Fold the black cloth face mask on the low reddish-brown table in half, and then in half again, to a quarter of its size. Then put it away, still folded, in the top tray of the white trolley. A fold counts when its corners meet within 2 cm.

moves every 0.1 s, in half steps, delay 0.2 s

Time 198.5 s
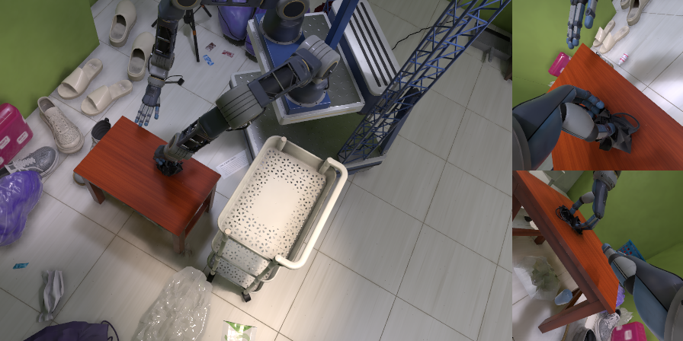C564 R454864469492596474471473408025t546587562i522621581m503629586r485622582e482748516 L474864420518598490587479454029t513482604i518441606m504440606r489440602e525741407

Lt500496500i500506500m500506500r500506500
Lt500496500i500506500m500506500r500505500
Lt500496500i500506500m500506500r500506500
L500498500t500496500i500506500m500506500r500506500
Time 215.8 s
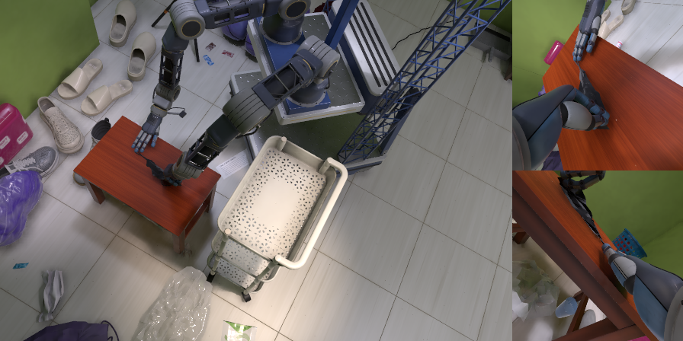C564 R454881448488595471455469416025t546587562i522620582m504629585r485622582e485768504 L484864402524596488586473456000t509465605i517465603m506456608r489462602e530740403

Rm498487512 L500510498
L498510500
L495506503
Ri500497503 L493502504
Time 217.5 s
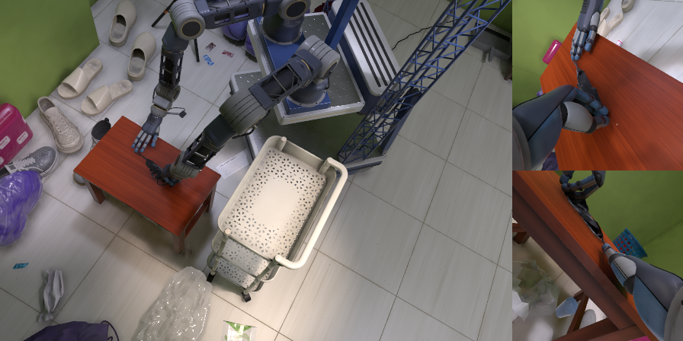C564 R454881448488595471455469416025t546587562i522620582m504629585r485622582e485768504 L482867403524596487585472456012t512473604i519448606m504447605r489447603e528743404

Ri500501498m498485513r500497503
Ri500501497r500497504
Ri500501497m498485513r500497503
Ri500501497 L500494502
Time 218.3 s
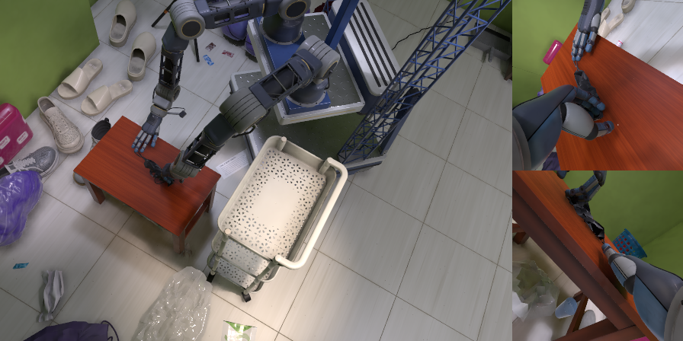C564 R454881448488595471456469416025t546587562i522621582m503628586r485621582e485768504 L482865404524596487585472456023t513478604i518443606m503442606r490442602e528741405

Ri500499501r500497503 L494468501500510500500
Ri500499502m499486514 L486468499500516500500
Ri500499503r500498503 L480472499500524498500e477488527
Ri500499502m499486513 L474474498500530500500
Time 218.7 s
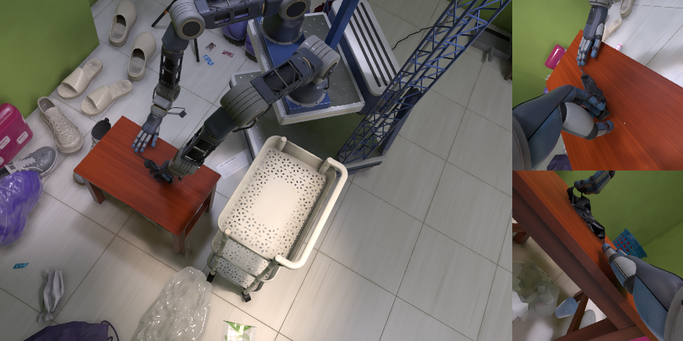C564 R454881448488595471455469416025t546587562i522620581m504629586r485621582e485768504 L480858403523596485582472450022t513478604i518443606m503443606r490443602e527736407

Ri500499501m499484515 L472474497500532500500
Ri500501500 L474474498500532500500
Ri500500501m499484514 L471474499500532500500
Ri500501500m499483515 L476476496500530500500
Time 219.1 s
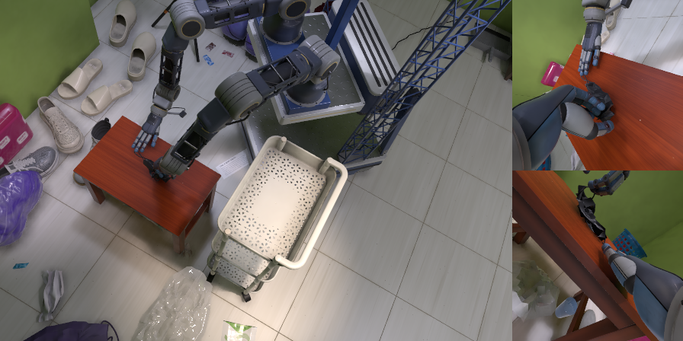C564 R454881448488595471455469416025t546587562i522620581m504629586r485622582e485768504 L474853403520596480568472432022t513478604i518443606m503443606r490443602e523735412

Rm499483514r500498502 L482482498500524500500
Ri500501498m499485513 L488488499500514500500
Rm499486512r500498501
Ri500501499 L500496500
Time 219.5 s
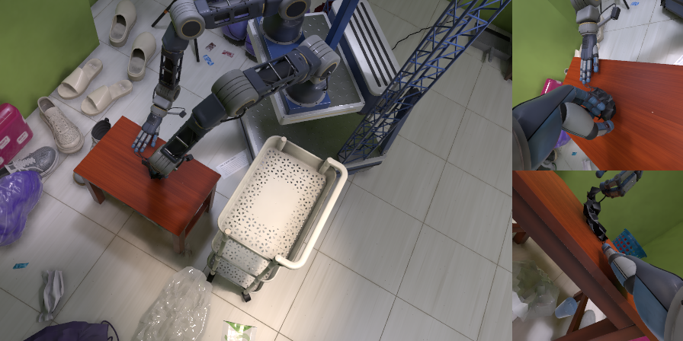C564 R454881448488595471455469416025t546587562i522621582m504629586r485622582e485768504 L470849402516596477555472421022t513478604i518443606m503443606r490443602e521736414

hold
Rr500497503
Ri500501498m499485513
hold
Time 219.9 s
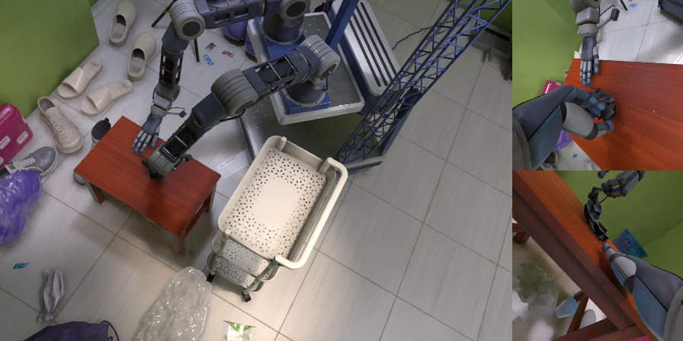C564 R454882448488595471455469416026t546587562i522621581m504629585r485622581e485768504 L470849402516596477555472421022t513478604i518443606m503443606r490443602e521736414

hold
Ri500500499m499485514
L498496500
L494484499496494499500
Rr501497504 L486474497495486497500
L471476493495480495500
L455482489495476495500
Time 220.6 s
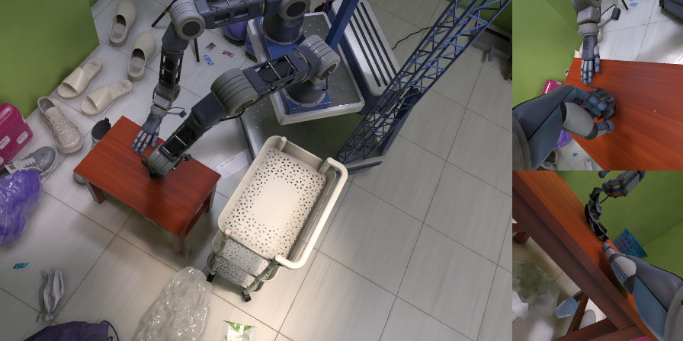C564 R454881448488595471455469416025t546587562i522620582m504629585r485621582e485768504 L469847402517596476557471423022t513478604i518443606m503443606r490443602e520733416

R505510505r500498503 L444490486493476494500
Ri500501498 L442496486493476494500
Ri500501497r500498502 L451498488495480497500
Ri500501497r500495505 L465498492497488497500
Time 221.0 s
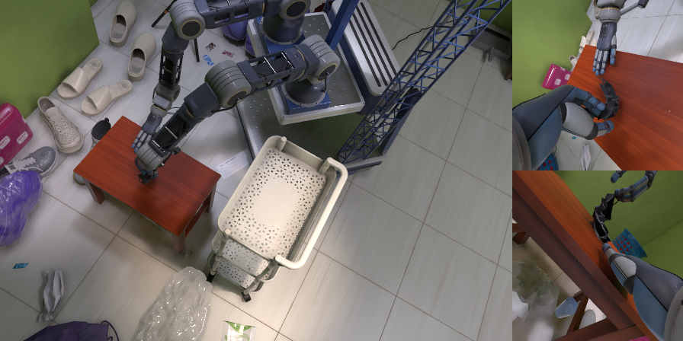C564 R454881448488595471455469416025t546587562i522620582m504629586r486622582e485768504 L458844399526594476568465436022t513478604i518443606m503443606r490443602e514739423

Ri501501496r500495504 L483498496498494500500
Ri501502496r500498501 L496498501
hold
Ri500500501
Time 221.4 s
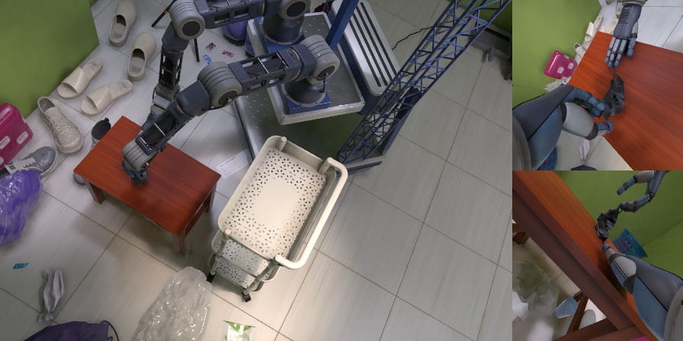C564 R454881448488595471455469416025t546587562i523621581m504628586r486621583e485768504 L452844397529593477573462442022t513478604i518443606m503443606r490443602e511743425

R505510505i499498503r499499502
Ri499499502r499499501
Rr499498502
Rm499486513
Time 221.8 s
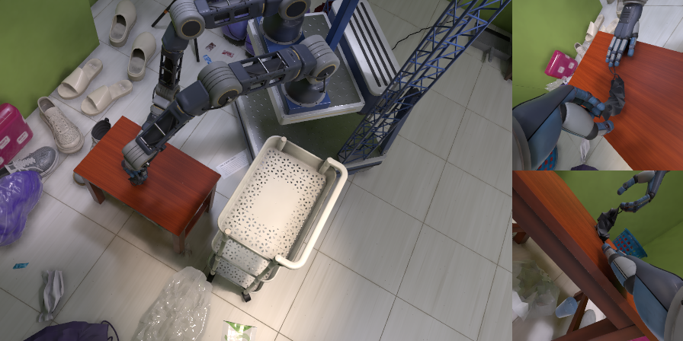C564 R454881448488595471455469416025t546587562i523621581m504629586r485621582e485768504 L452844397529593476573463442022t513478604i518443606m503443606r490443602e512743425

hold
hold
Rm498486512 L518506502503496503500
L538516505504492507500
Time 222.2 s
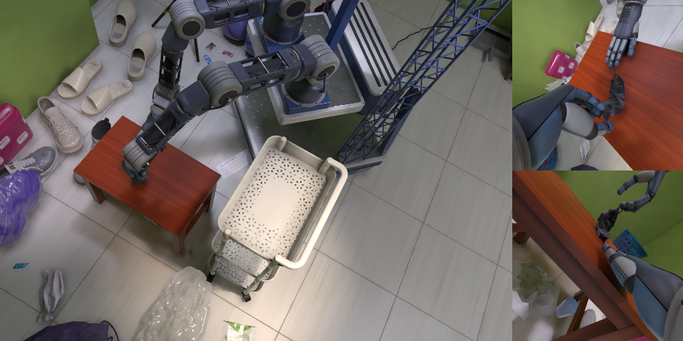C564 R454881448488595472455469416025t546587562i522621581m504629586r485621582e485768504 L452844397529593476573463442022t513478604i518443606m503443606r490443602e512743425

L552524504507490512500
L562528507509488513500
R505510505m499486512r500499503 L568532508509486513500
L565532512509488513500e553494441
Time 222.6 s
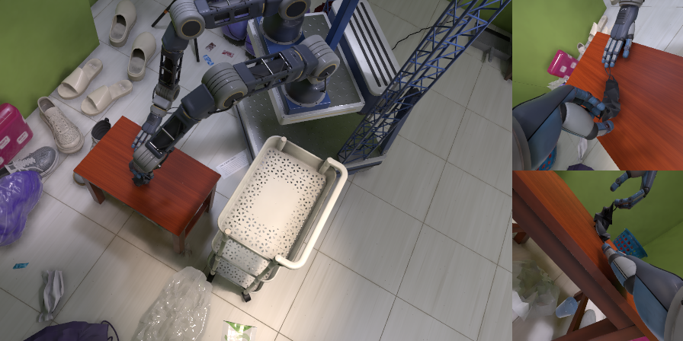C564 R454881448488595472455469416025t546587562i522621581m503629586r485621582e485768504 L461849398525595482578470446022t513478604i518443606m503443606r490443602e518737417

L557530510506492510500e545502451
Rm499486513r500499502 L545526509
R505512505m499485513r500498502 L539526509
L539528509
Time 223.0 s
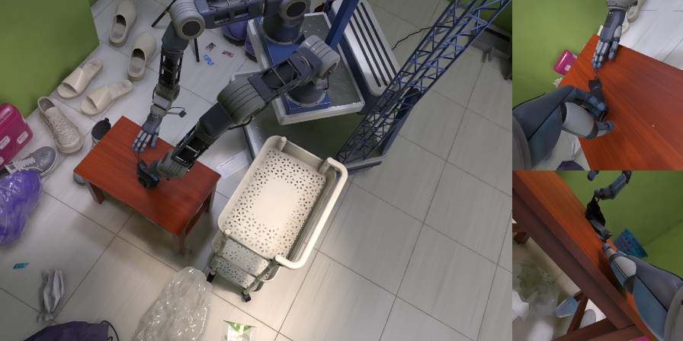C564 R454881448488595472455470416025t546587562i522621581m504628586r485622582e485768504 L474856401518598489584479451022t513478604i518443606m503443606r490443602e528737406

Rm499486513 L537526507
Rm499486513 L535524506
R507512506 L529520507
Rr500499501 L521516505
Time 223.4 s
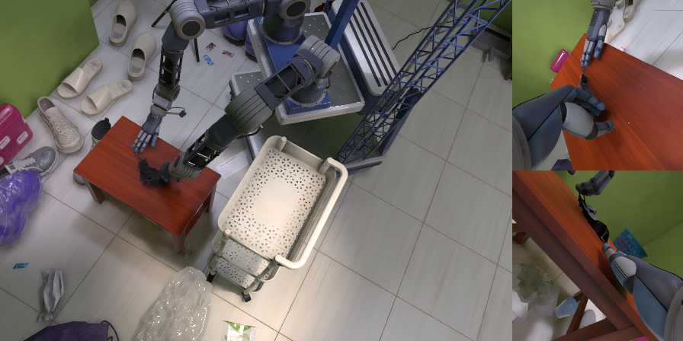C564 R454881448488595471455469416025t546587562i522621581m504628586r485621583e485768504 L482862402518598489584479451022t513478604i518443606m503443606r490443602e533740401

R505510505m499487512r500499500 L512506503
L504500501
hold
Rr500500499
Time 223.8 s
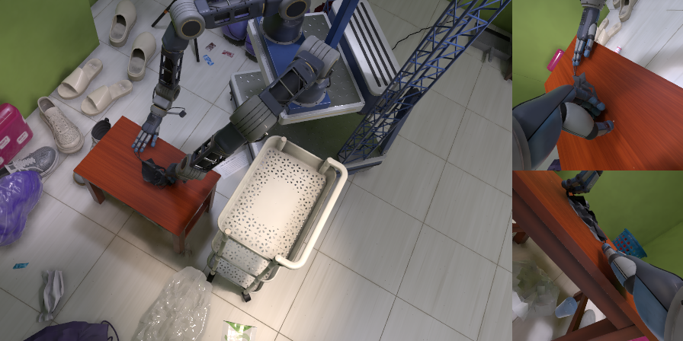C564 R454881448488595471455469416025t546587562i522621581m504628586r485621583e485768504 L486865403518598489584479450022t513478604i518443606m503443606r490443602e535742399

Rr500500499
Rr500500499 Lr500495500
Rr500500499 Lr500492501
Rm498488511r500500498 Lr501492501
Rr500501497 Lr500492501
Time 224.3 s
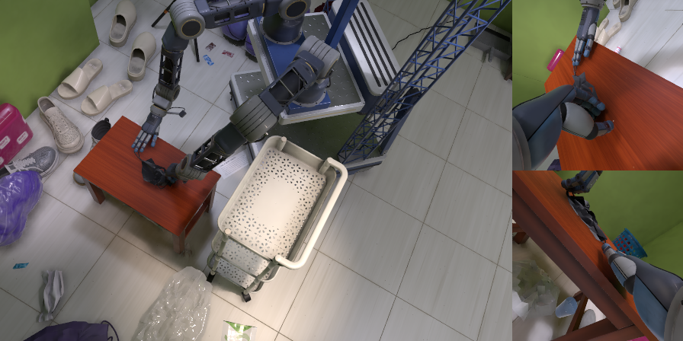C564 R454881448488595471455469416025t546587562i522621581m504628586r485621583e485768504 L486865403518598489584479450022t513478604i518443606m503443606r490441602e535742399

Rr500501496 Lr500492501
Rr500502495 Lr499491500
Rr500502495 Lr499491500
Rr500499500 Lr499491499
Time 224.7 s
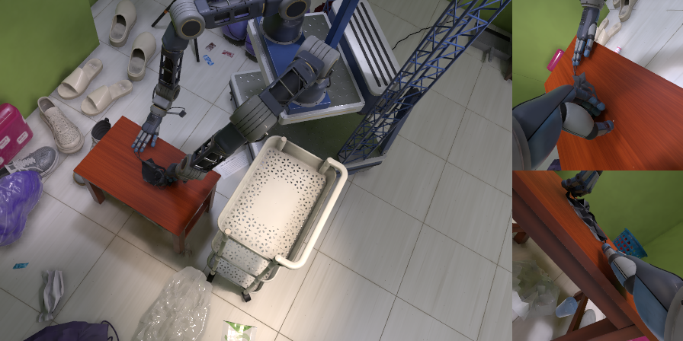C564 R454881449489595472455470416025t546587562i522621581m504629586r485622581e485768504 L486865403518598489584479450022t513478604i518443606m503443606r490430604e535742399

R505510503r500501501 Lr500491499
Rr500501501 Lr500491499
Rm499487512r500499503 Lr500491498
Lr499491498
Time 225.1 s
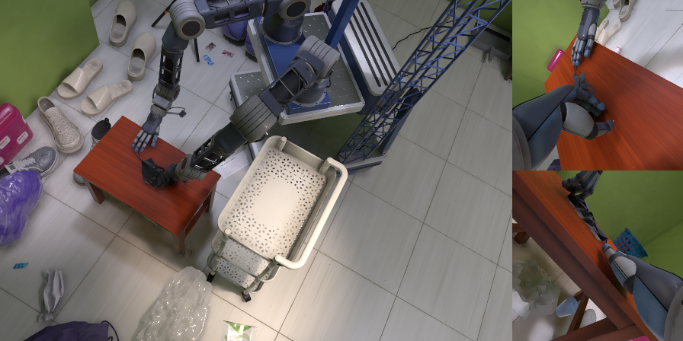C564 R454881448489595472455470416026t546587562i522621581m503629585r485624579e485768504 L486865403518598489584479450022t513478604i518443606m503443606r489418603e535742399

Rr500498502 Lr499491498
R505510505r500498502 Lr499492497
Rm499486512r500497503 Lr500492497
Rr500499500 Lr500492496
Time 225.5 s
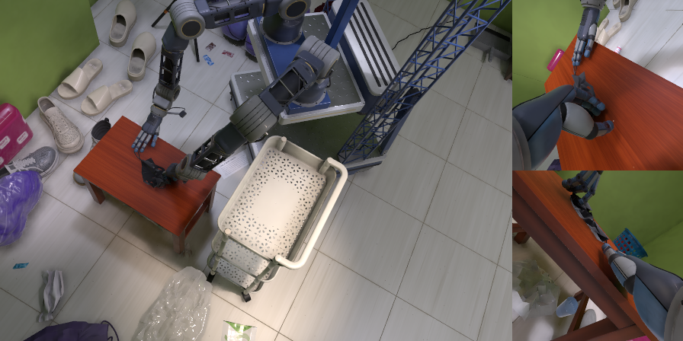C564 R454881448489595472455470416026t546587562i522621581m503629585r485622582e485768504 L486865403518598489584479450022t513478604i518443606m503443606r488407601e535742399

R505512505r500500499 Lr500493497
Rm500486513 Lr499495498
Rr500500499 Lr499496498
Rr499500499 Lr500497498
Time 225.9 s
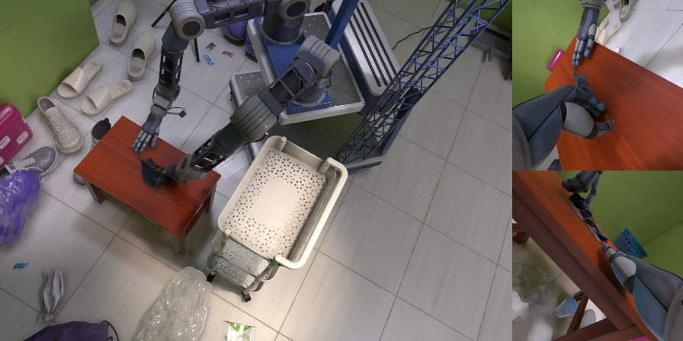C564 R454881448488595472455469416025t546587562i522621581m503629585r485622582e485768504 L486865403518598489584479450022t513478604i518443606m503443606r488397596e535742399

Rm499487513r499500498 Lr500497499
Rr499500498
Rr499500498 L502496500r500499500
Rm499488512r499499498 L502486500
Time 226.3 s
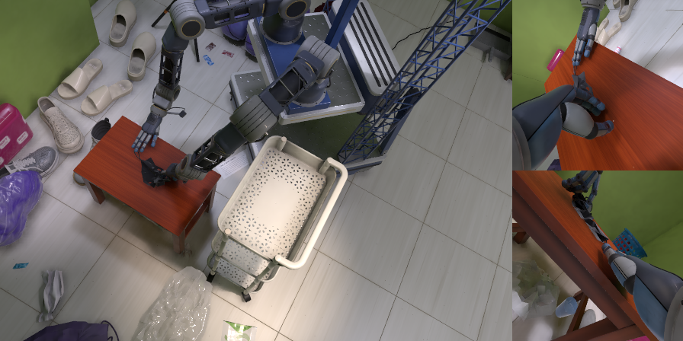C564 R454881449488595471455469416026t546587562i522621581m504629585r485622582e485768504 L486865403518598489584479450022t513478604i518443606m503443606r488393594e535742399

Rr499500497 L500474500
Rm499487512 L500464500
Ri500499501r499502495 L498458500
R505512503r500502499 L495454495499504498500
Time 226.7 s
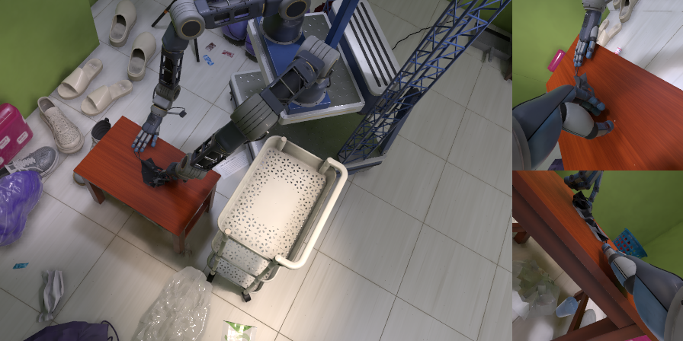C564 R454882449488595471455469416026t546587562i522621581m504630585r485622580e485768504 L486861403518598489584479450022t513478604i518443606m503443606r488393595e535737400

Rm500486513r501500503 L488452489497508495500
Rm500485513r501498505 L476452482494516490500
Rm500484514 L469454476491522486500
R505512505 L470460478491518487500
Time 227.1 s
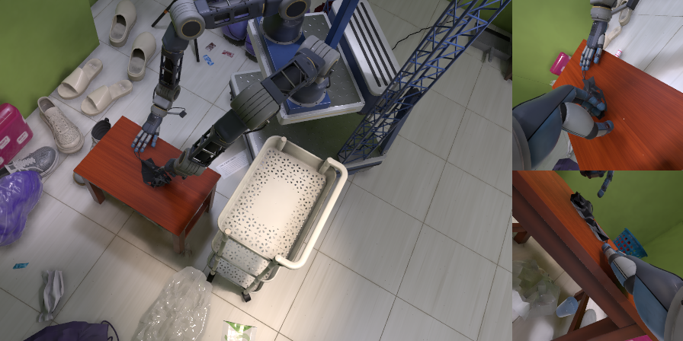C564 R454882449488595471455469416026t546587562i522621580m504630584r485624579e485768504 L484851401520597487581476447022t513478604i518443606m503443606r488393595e531729407

Ri501499502 L481472485494512492500
Rm499484514r500498502 L492484492497506495500
R505512503r500498503 L499494498499502498500
Rm499484515
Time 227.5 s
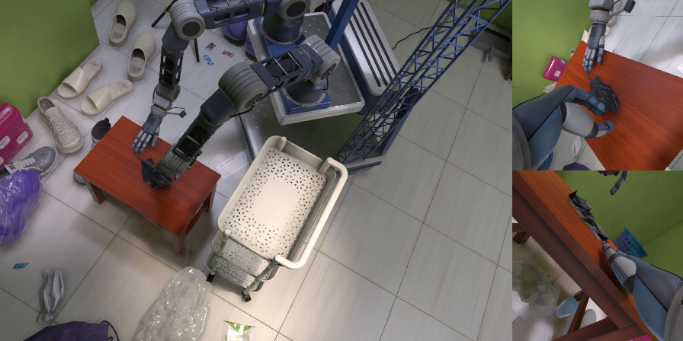C564 R454882449488595471455469416026t546587562i523621581m504630584r485623580e485768504 L478844397526594479572467439022t513478604i518443606m503443606r488393595e525727414

R507514506m499483515
R507512506i500499501r500499501
Rr500498503
Ri499498501r500498502 L500500500
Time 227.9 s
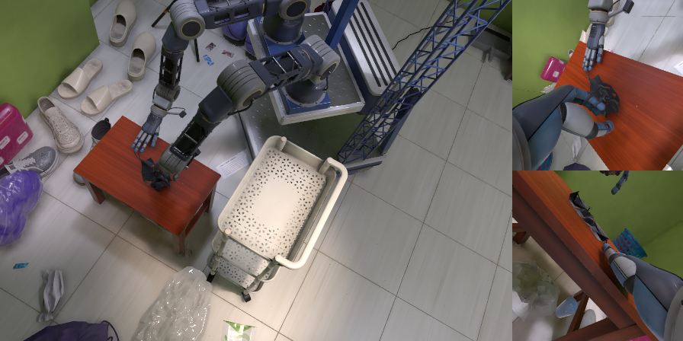C564 R454882449488595471455469416026t546587562i523621581m504629585r485623581e485768504 L478844397526594478572466439022t513478604i518443606m503443606r488393595e525727415

Ri499499500m499483515r500499501
Rr500499501
Rr500498502 L502498500
Ri500500499
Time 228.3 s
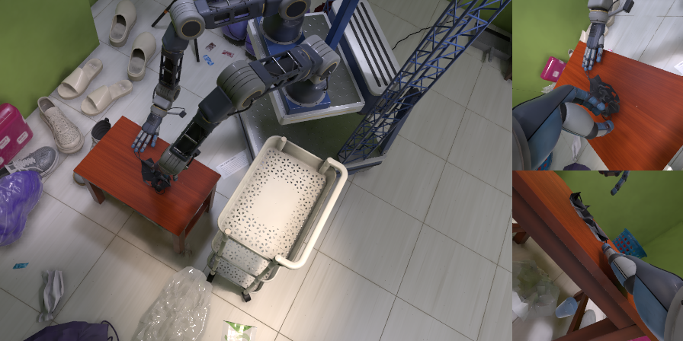C564 R454881448488595471455469416025t546587562i522620582m503629585r485622581e485768504 L478844397526594478572466439022t513478604i518443606m503443606r488393595e524727414

Ri500500499m500483515r501497502 Lt500502501r500504502
R505512505i500500498 L488498499t500500501r502549508
Ri500500498 L468498496498500500500t499500500
Ri500501497r500499501 L448498496497498497500t500499500
Ri500502496r500500501 L432498494497498497500r500512498
Ri500502495 L424498492497498495500r500504499
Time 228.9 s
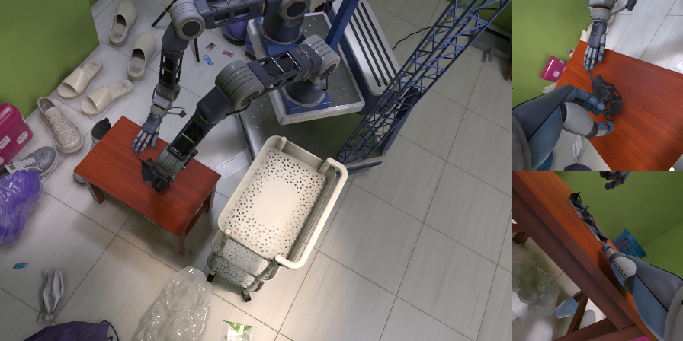C564 R454881448488595471455469416025t546587562i523620582m504628586r486621582e485768504 L473844396527594477572465440022t512478605i518443606m503443606r489436603e521730417

Ri500503494m499484515 L424498490497496495500
Ri500502496m499484515r500498503 L433498494497498497500
Ri500499502 L450496496496498499500
Ri500498503m499485514r499497503 L470496497
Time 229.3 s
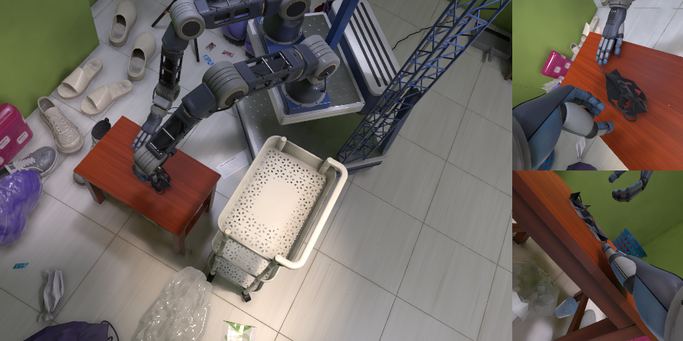C564 R454882449488595471455469416026t546587562i523622578m504629585r486622581e485768504 L457844394531592476572461442022t513478605i518443606m503443606r489443602e513743423

Ri500498504m499484514 L488498499498500500500
Rr499498502
L502498500
Ri500500499
